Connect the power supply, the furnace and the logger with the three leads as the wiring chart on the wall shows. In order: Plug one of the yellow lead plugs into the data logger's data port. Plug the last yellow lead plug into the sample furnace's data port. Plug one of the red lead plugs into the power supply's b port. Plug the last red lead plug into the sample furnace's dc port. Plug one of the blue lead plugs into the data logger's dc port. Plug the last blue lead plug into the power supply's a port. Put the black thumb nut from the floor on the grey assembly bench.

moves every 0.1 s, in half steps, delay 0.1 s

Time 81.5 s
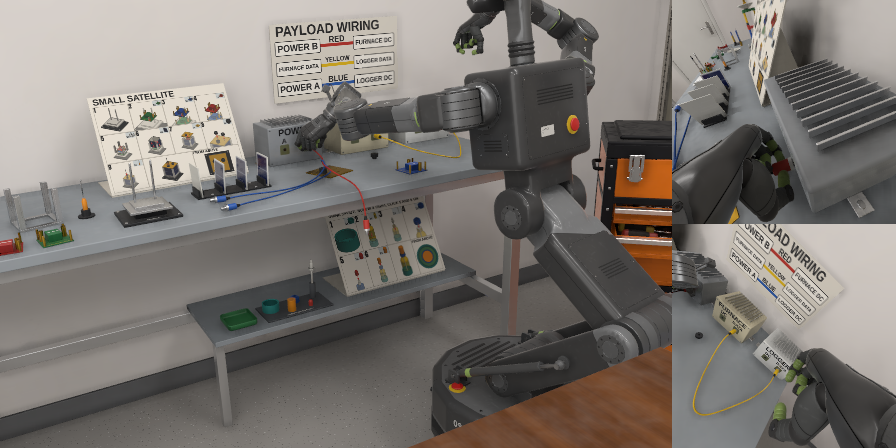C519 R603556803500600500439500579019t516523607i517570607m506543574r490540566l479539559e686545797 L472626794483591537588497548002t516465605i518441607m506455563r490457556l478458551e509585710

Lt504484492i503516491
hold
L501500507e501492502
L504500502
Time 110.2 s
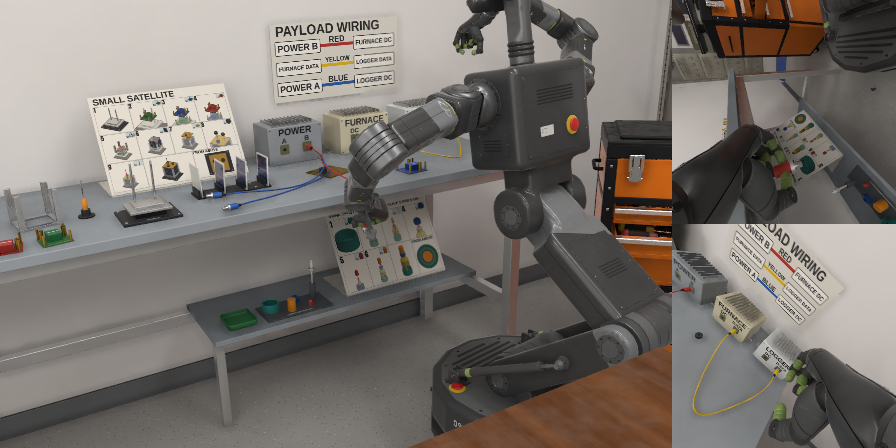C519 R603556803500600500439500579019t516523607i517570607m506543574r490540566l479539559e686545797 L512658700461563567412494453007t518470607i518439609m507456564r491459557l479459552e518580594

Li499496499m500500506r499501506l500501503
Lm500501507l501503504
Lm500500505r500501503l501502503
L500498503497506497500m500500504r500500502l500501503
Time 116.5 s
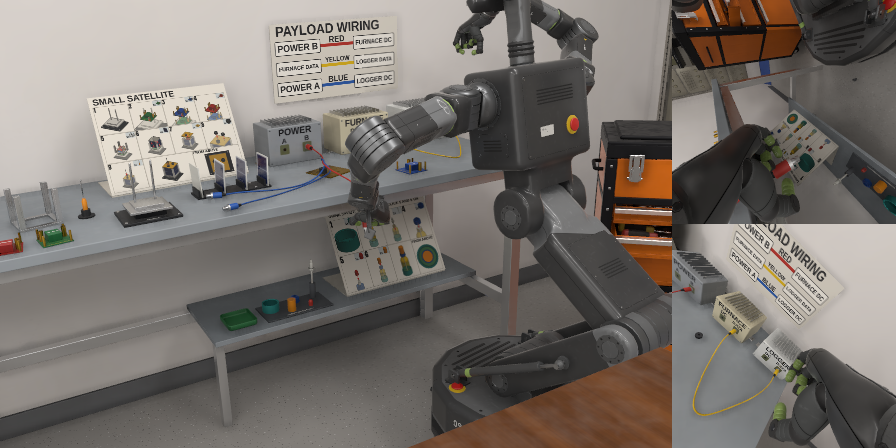C519 R603556803500600500439500579019t516523607i517570607m506543574r490540566l479539559e686545797 L512658700454557568412478458018t517477607i517430608m507457574r490460566l478461559e517578595

hold
hold
hold
L500494500
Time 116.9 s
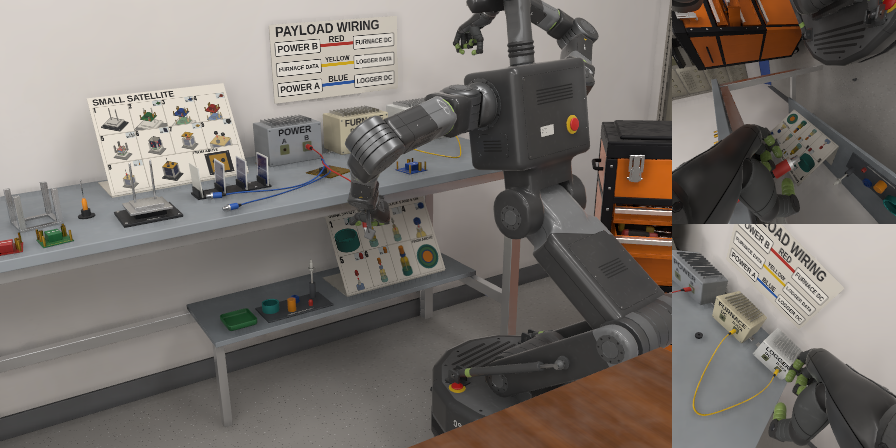C519 R603556803500600500439500579019t516523607i517570607m506543574r490540566l479539559e686545797 L512658700454557568412478458018t517477607i517430608m507457574r490460566l478461559e517578595

L499488498
L497490500
L497496503
hold
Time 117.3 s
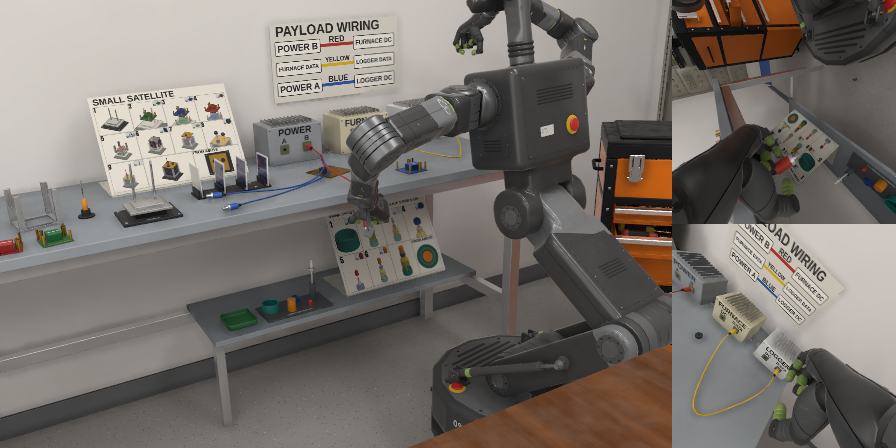C519 R603556803500600500439500579019t516523607i517570607m506543574r490540566l479539559e686545797 L511656700454557568412478458018t517477607i517430608m507457574r490460566l478461559e517577595

hold
hold
hold
hold
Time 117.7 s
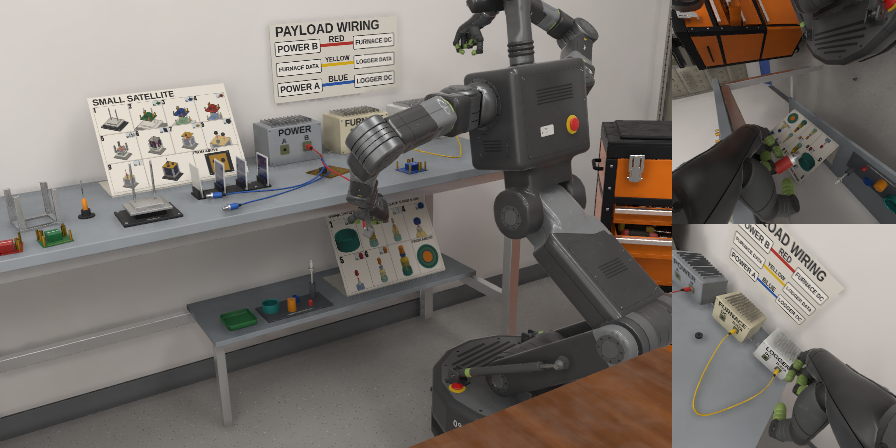C519 R603556803500600500439500579019t516523607i517570607m506543574r490540566l479539559e686545797 L511657700454557568412478459018t517477607i517430608m507457574r490460566l478461559e517577595

hold
L502498499
hold
hold
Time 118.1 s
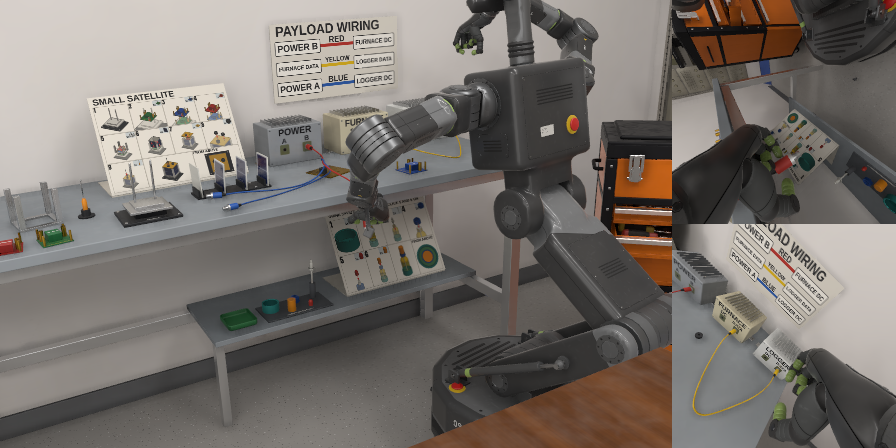C519 R603556803500600500439500579019t516523607i517570607m506543574r490540566l479539559e686545797 L511657700454557568412478458018t517477607i517430608m507457574r490460566l478461559e517577595

hold
Lt500495500i500505500
hold
Li501505500
Li501505500
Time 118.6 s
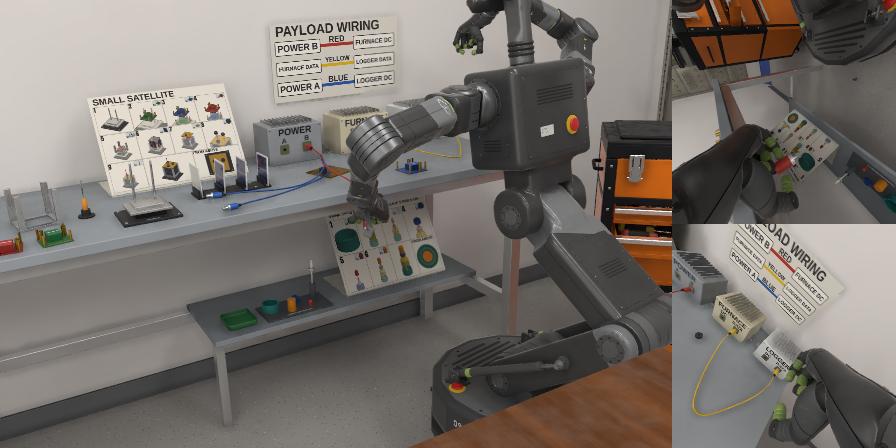C519 R603556803500600500439500579019t516523607i517570607m506543574r490540566l479539559e686545797 L511656700454557568412478458012t517473607i517434608m507457574r490460566l478461559e517577595

Lt501499500i501505500
Lt500498500i500505500
Lt500497500i500505500
Lt500496499i500505500
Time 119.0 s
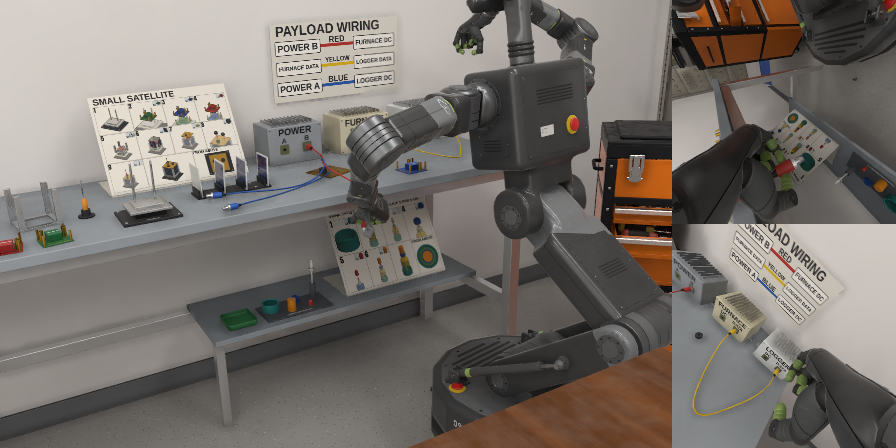C519 R603556803500600500439500579019t516523607i517570607m506543574r490540566l479539559e686545797 L511656700454557568412478458007t517470607i518440608m507457574r490460566l478461559e517577595

Lt500498499i500502499
Lt501491496i502508495m500500498r500499498l500499498
Lt502485492i503514490m500500497r500500497l501500497
Lt502484491i503515490m500500497l501499497
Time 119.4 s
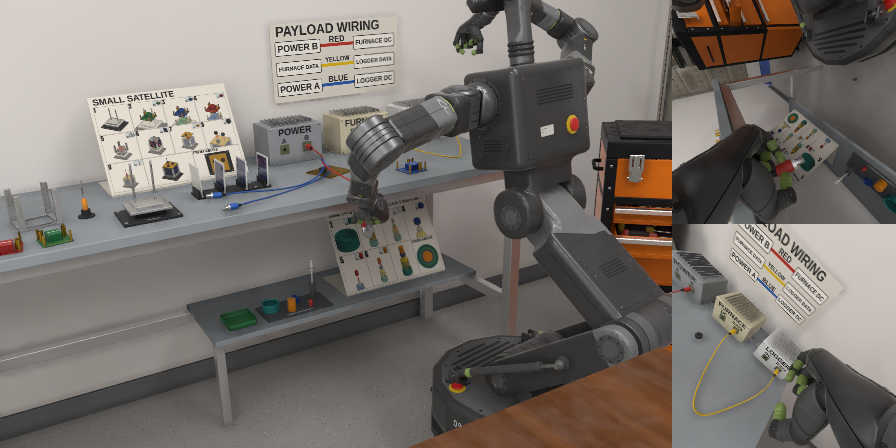C519 R603556803500600500439500579019t516523607i517570607m506543574r490540566l479539559e686545797 L511656700454557568412478458004t517468606i519442607m507457573r490460565l478461558e517577595

L501500502t502483492i503517490m500500497r500500497l501499497
L500500503m500500497r500500497
Lm500500497r500500497l500500498
Lt503484491i504517489m500500497r500500497l500500498
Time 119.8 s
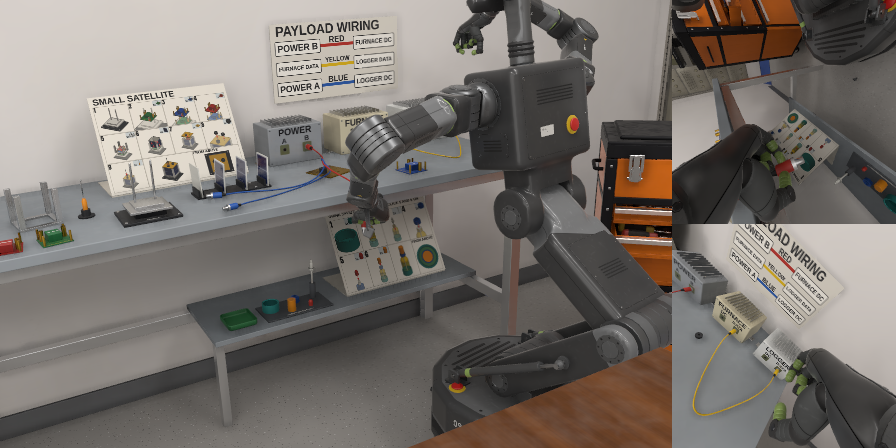C519 R603556803500600500439500579019t516523607i517570607m506543574r490540566l479539559e686545797 L511657700454557568412478459003t517467606i518442608m507457569r490460561l479460555e517577595

hold
Lm500500497r500499497l500499498
hold
hold
L502496499m500499498r500499499l500499499
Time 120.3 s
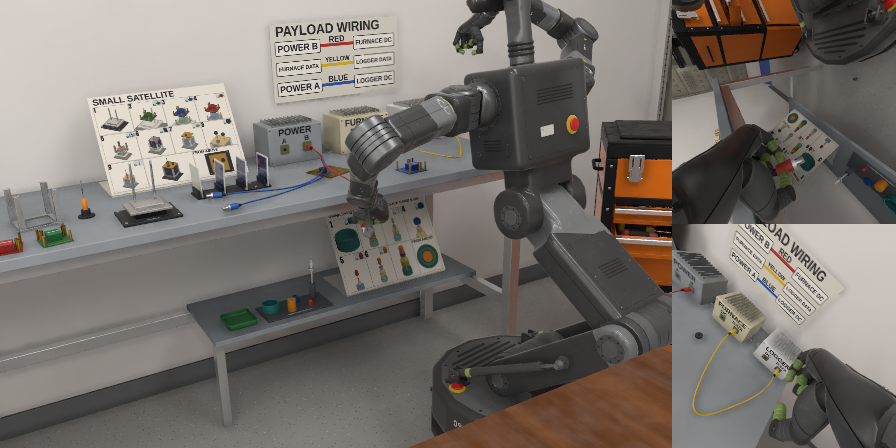C519 R603556803500600500439500579019t516523607i517570607m506543574r490540566l479539559e686545797 L511657700454557568412478458002t517467606i518442608m507457565r490459558l478459552e517577595

L502486493492498494500
L505474485484496487500
L509460479476494481500r500499499
L508448475469490476500
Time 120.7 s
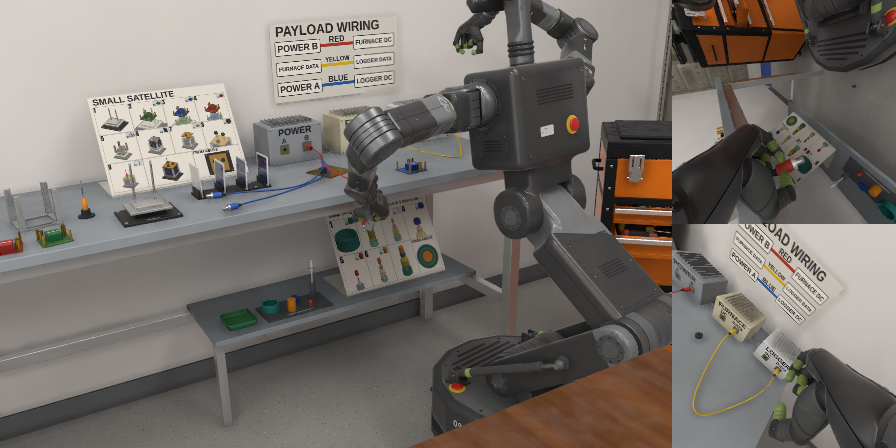C519 R602556803500600500439500579019t516523607i517570607m506543574r490540566l479539559e686545797 L512654698456564563411481459003t517467606i518442608m507456563r490458557l478458551e516573596

L505438472463488471500
L498432476456488467500
L489426483452486462500
L476426497452486462500
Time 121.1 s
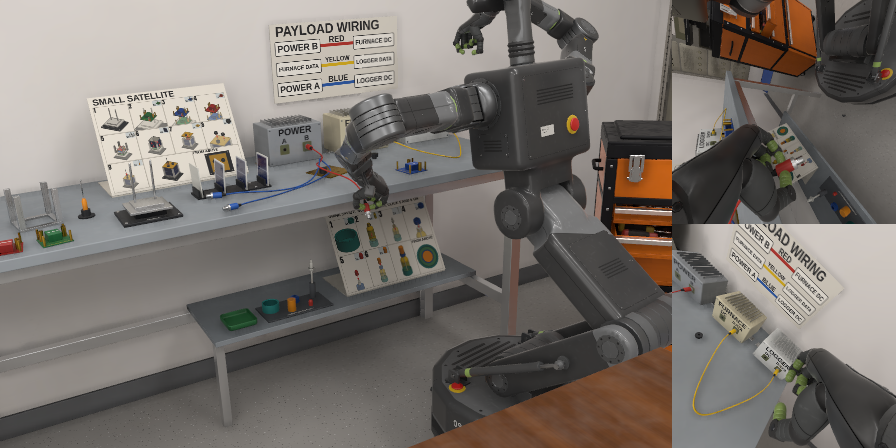C519 R603556803500600500439500579019t516523607i517570607m506543574r490540566l479539559e686545797 L513643691468586540411487456003t518467606i518442608m507456563r490458556l478458551e518565594

L465428511451484460500
L460430524451484460500
L458430533451486460500
L459432538451486460500
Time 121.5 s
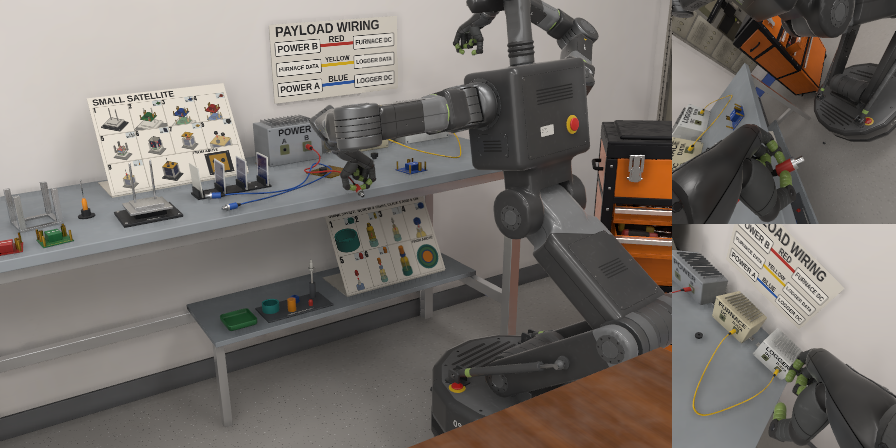C519 R602556803500600500439500579019t516523607i517570607m506543574r490540566l479539559e686545797 L507630692490599506414495450003t518467606i518442608m507456563r490458556l478458551e508569603

L461436541452486459500
L465444545454484461500
L470450549457480465500
L478458548472466476500
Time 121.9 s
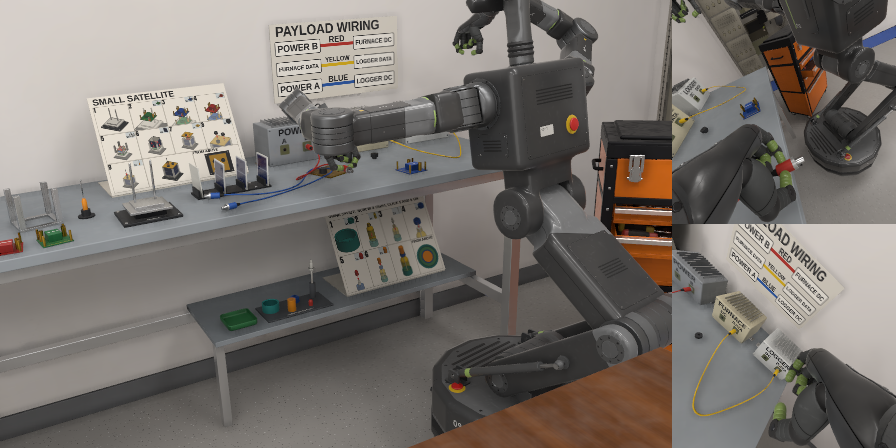C519 R602556804500600500439500579019t516523607i517570607m506543574r490540566l479539559e686545797 L500618698518595475419500442003t518467606i518442608m507456563r490458556l478458551e495575624

L485464544489448491500
L495466544499438498500
L500470547501436502500e509484471
L503474553501436502500
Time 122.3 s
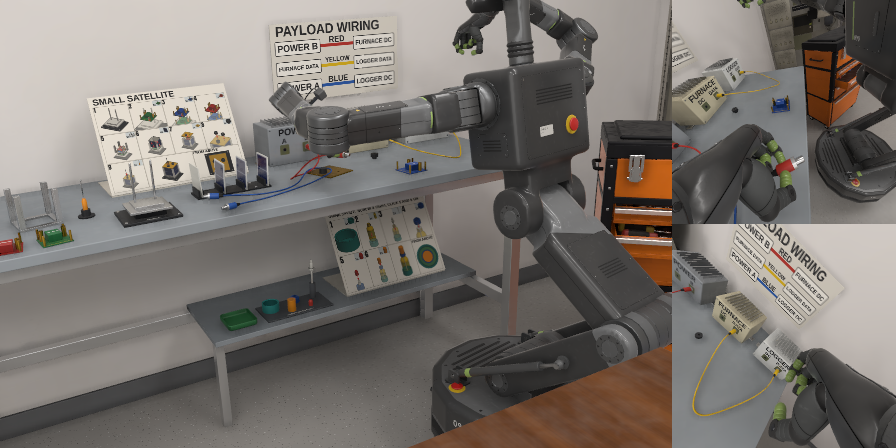C519 R602556803500600500439500579019t516523607i517570607m506543574r490540566l479539559e686545797 L499611708535591476443500418003t518467606i518442608m507456563r490458556l478458551e493576630

L502476558501434502500t502484492i504518488m500499500r500499499
L506478560502436499500
L508478559502436499500
L509478558501436502500
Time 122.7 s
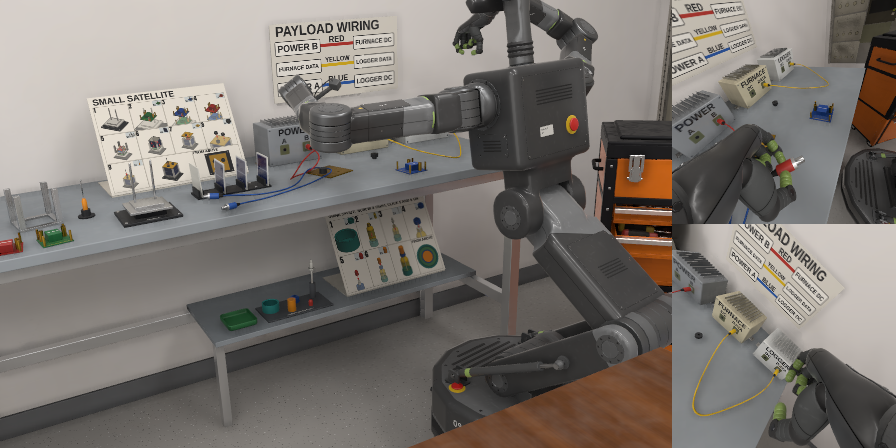C519 R602556804500600500439500579019t516523607i517570607m506543574r490540566l479539559e686545797 L500607720542591493484500401003t518467606i518442608m507455563r490457556l478458551e494574627

L511478556501436502500
L512484558501436502500
L512490558500436500500
L515494558500436497500
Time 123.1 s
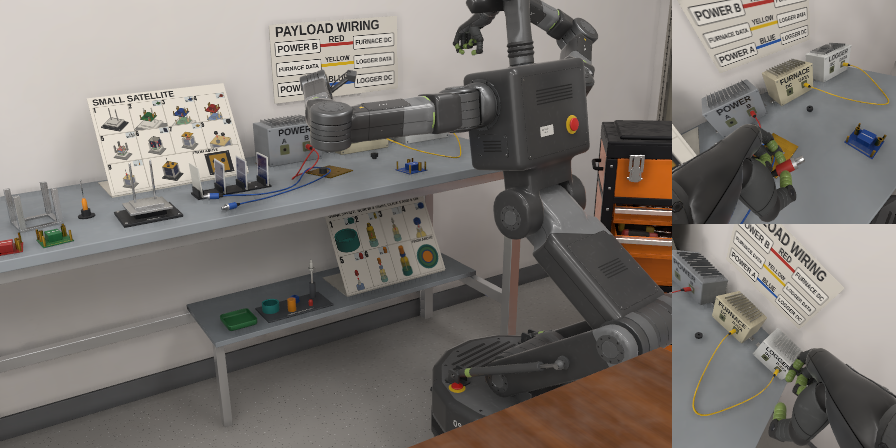C519 R602556804500600500439500579019t516523607i517570607m506543574r490540566l479539559e686545798 L501604733540591512528500404004t518467606i518442608m507455563r490457556l478458551e494573627

L518496561499436496500e484492545
L522500566494438490500
L525504573491438484500
L529512575490438479500
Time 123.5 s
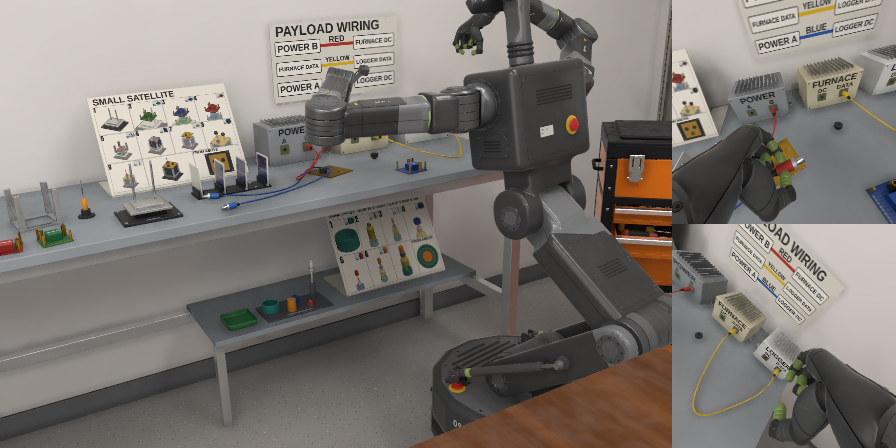C519 R602556804500600500439500579019t516523607i517570607m506543574r490540566l479539559e686546798 L505604746537589525565495424004t518467606i518442608m507455563r490457556l478458551e491571635

L534518574489440478500
L537522571489440478500
L537524571489440478500
L535524572490440479500
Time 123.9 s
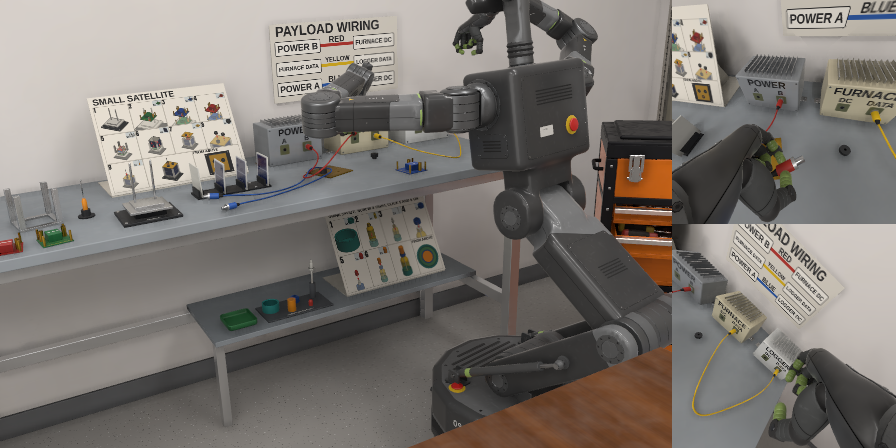C519 R602556804500600500439500579019t516523607i517570607m506543574r490540566l479539559e686546798 L511608761538586534588478457004t518467606i518442608m507455563r490457556l478458551e488572657

L535524572491440477500e520498619
L534522571489440478500
L534522568490440479500
L535524570490442479500
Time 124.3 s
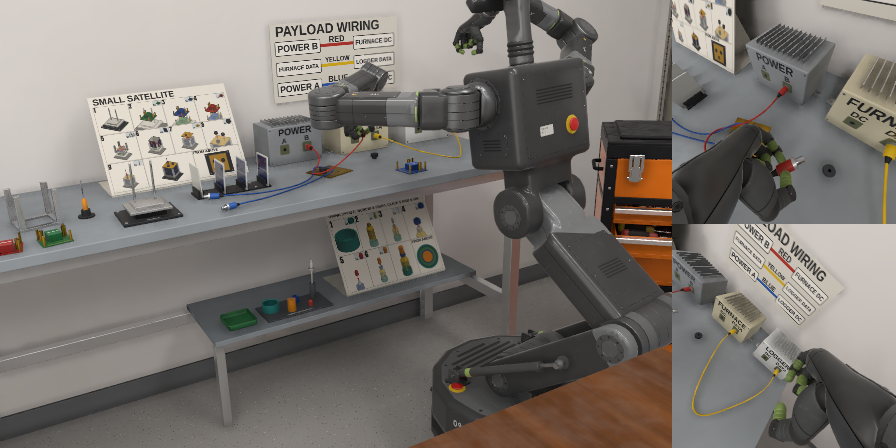C519 R603556804500600500439500579019t516523607i517570607m506543574r490540566l479539559e686545797 L518613777535583543593463498004t518467606i518442608m507455563r490457556l478458551e492572681

L534524571490442479500
L525522563492448481500
L514520551493460485500
L504518541497476490500
